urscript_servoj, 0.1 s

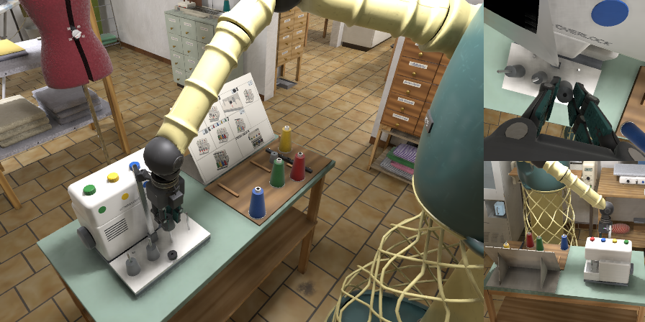R joints 105 -6 46 79 -73 -52 102, 779 189 140, 16 -7 -98, -43 -90 0, 26. Torso joints 780. Camera 402 705 794, 24 -76 -61, -95 -30 0
servoj([1.8372, -0.1124, 0.7947, 1.3842, -1.2712, -0.9050, 1.7772])
rq_move(197)
set_torso([0.780])

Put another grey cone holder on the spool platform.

servoj([1.8178, -0.1186, 0.7868, 1.3714, -1.2811, -0.8968, 1.7805])
rq_move(210)
